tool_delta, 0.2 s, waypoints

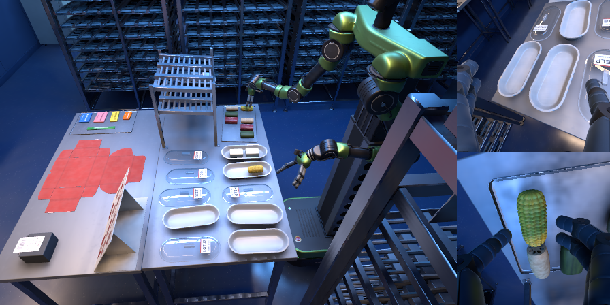R 156 1208 1806, -15 99 -1, -6 -2 -100, 54, tips 0 -36 145, 12 35 147, -12 35 147. L 284 1025 892, -70 51 -51, -38 35 86, 126, tips 0 75 145, 12 -74 147, -12 -74 147. Base. Camera 1289, 0 69 72, 100 0 0

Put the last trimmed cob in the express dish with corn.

R494498537500500500500t500500500i500500500m500500500 L500500500
